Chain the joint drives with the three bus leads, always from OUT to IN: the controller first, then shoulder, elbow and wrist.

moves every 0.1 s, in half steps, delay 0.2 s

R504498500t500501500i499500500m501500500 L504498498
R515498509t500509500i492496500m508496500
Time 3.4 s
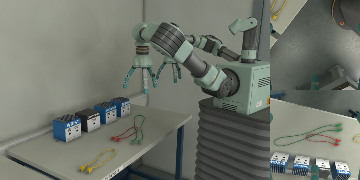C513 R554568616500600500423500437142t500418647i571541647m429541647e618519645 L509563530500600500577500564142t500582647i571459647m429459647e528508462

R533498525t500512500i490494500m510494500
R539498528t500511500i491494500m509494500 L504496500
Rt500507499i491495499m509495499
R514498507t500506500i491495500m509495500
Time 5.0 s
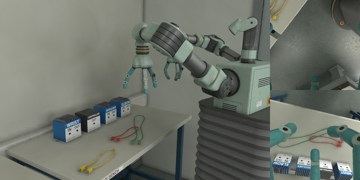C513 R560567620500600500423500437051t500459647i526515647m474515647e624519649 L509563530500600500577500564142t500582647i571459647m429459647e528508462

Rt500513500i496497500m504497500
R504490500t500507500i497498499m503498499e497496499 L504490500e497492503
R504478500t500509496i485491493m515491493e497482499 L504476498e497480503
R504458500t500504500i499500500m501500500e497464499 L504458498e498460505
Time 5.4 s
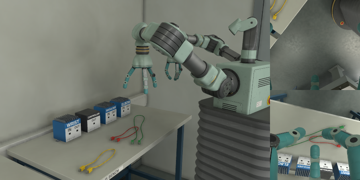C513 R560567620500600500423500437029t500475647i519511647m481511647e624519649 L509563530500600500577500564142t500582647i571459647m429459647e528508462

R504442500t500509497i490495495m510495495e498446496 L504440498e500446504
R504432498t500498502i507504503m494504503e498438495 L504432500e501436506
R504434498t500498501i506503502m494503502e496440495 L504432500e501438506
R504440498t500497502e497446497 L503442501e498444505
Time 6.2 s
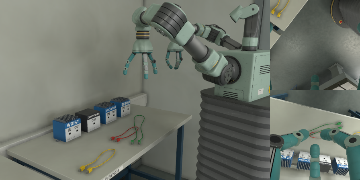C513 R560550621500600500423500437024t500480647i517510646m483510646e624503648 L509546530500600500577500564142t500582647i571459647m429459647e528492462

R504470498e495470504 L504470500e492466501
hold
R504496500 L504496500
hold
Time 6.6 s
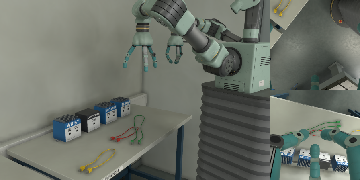C513 R560543620500600500423500437024t500480647i517510646m483510646e624495649 L509539530500600500577500564142t500582647i571459647m429459647e528484462

hold
hold
hold
B501500503
B504500509
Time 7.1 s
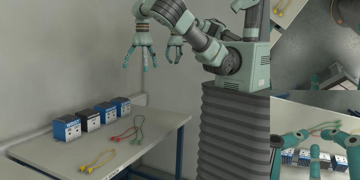C513 R560543621500600500423500437024t500480647i517510646m483510646e624495649 L509539530500600500577500564142t500582647i571459647m429459647e528484462

B508501519
B512502529
B515502538
B519503547
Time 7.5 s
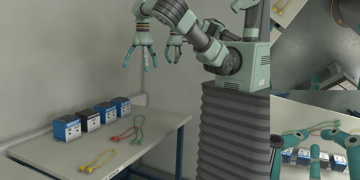C513 R558543620500600500424500435024t500480647i517510646m483510646e620495650 L509539528500600500576500566142t500582647i571459647m429459647e528483460

B522504556
B526504564
B528504570
B530505576
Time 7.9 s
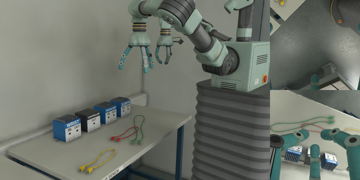C513 R542543614500600500433500426024t500480647i517510646m483510646e600495651 L505539517500600500567500575142t500582647i571459647m429459647e533484452

B532506580
B534506584
B535506586
B535507588
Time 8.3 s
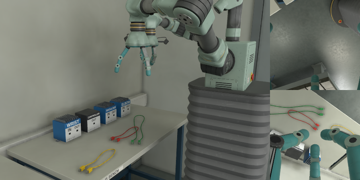C513 R519543600500600500450500413024t500480647i517510646m483510646e568495649 L503539498500600500550500587142t500582647i571459647m429459647e544484440

B535507588
B534507587
B533506584
B532506581
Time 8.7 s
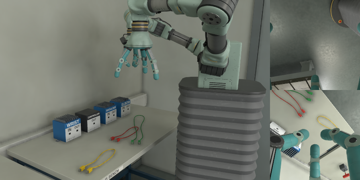C513 R495543579501600500472500404024t500480647i517510646m483510646e532495638 L505539475500600500527500596142t500582647i571459647m429459647e559484429

B531505576
B529505570
B526504564
B522504557
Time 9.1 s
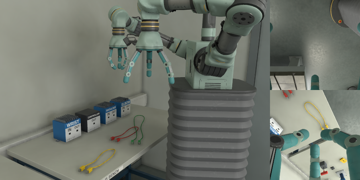C513 R480543553500600500495500400024t500480647i517510646m483510646e501495620 L513539455500600500505500600142t500582647i571459647m429459647e576484423

B519503549
B516502539
B512501530
B508501520
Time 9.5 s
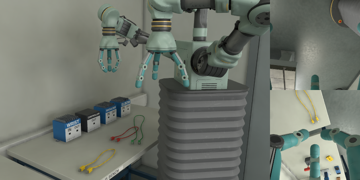C513 R471543534501600500512500401024t500480647i517510646m483510646e482495603 L520539442500600500488500599142t500582647i571459647m429459647e588484421

B504501510
hold
hold
hold
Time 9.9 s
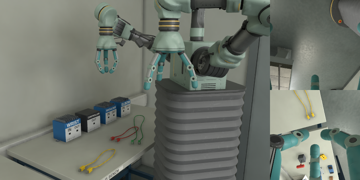C513 R470543526500600500518500402024t500480647i517510646m483510646e476495596 L524539437500600500482500598142t500582647i571459647m429459647e593484421

E489502
E463505
E429511
E395516
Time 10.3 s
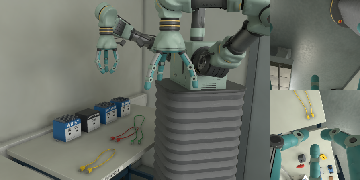C513 R470543526500600500518500402024t500480647i517510646m483510646e476495595 L524539437500600500482500598142t500582647i571459647m429459647e593483420

E371519
E362520
E369519
E393516
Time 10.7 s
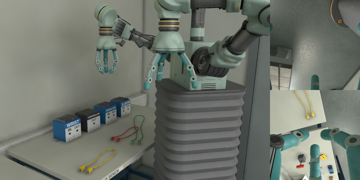C513 R470543526500600500518500402024t500480647i517510646m483510646e476495595 L524539437500600500482500598142t500582647i571459647m429459647e593483420

E429511
hold
hold
hold
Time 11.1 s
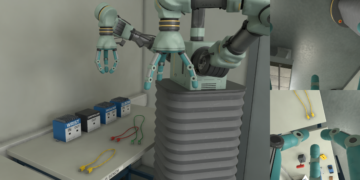C513 R470543526500600500518500402024t500480647i517510646m483510646e476495595 L524539437500600500482500598142t500582647i571459647m429459647e593483420

hold
hold
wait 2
R503498503
R505500505499498498500
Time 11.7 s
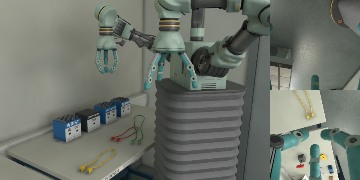C513 R470543526500600500518500402024t500480647i517510646m483510646e476495595 L524539437500600500482500598142t500582647i571459647m429459647e593483420

R510504506501496496500
R514508507502492491500
R520512507501490489500e498506499
R525514510502488485500e498506499
R532516510501486481500e498506501
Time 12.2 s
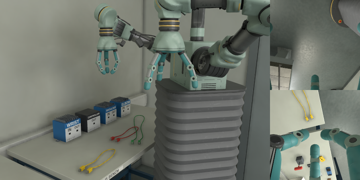C513 R471544526503600501521500402024t500480647i517510646m483510646e475495595 L524539437500600500482500598142t500582647i571459647m429459647e593483420

R538520513500482477500e496508501
R543522514499480473500e494512502
R548522517500478469500e494514502
R552522517499476465500e494516502
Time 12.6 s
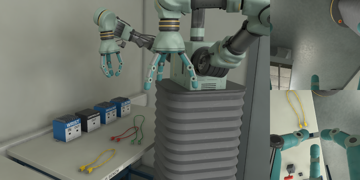C513 R477548528514599503529498404024t500480647i517510646m483510646e475496596 L524539437500600500482500598142t500582647i571459647m429459647e593484420

R558524518498474461500e494516502
R562520517494474460500e493518504
R567516518493474456500e493518504
R570512517490476453500e491522506
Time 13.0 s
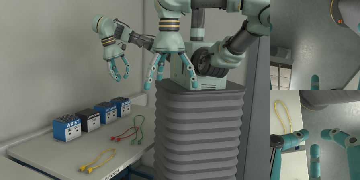C513 R486552530534594505542490410024t500480647i517510646m483510646e474499597 L524539437500600500482500598142t500582647i571459647m429459647e593484420

R573508518488478447500e491524504
R574502516485480444500e491524506
R572496514481482443500e492524508
R571490511478484440500e492526508
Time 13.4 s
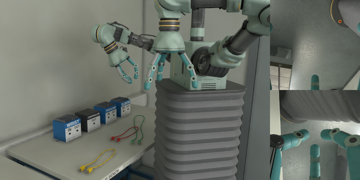C513 R498554533558581507549472417024t500480647i517510646m483510646e473502599 L524539437500600500482500598142t500582647i571459647m429459647e593483420

R566484508476488438500e492528508
R563476504473494437500e492528508
R555470498471502437500e491532513
R547464492469508436500e491534513
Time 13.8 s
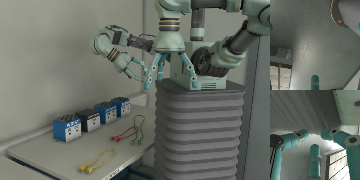C513 R511552534582557504541446427024t500480647i517510646m483510646e471506600 L524539437500600500482500598142t500582647i571459647m429459647e593483420

R536462487467514436500e491534515
R524458481467520436500e493532512
R513452472467528438500e493532514
R501444463467534438500e494532508
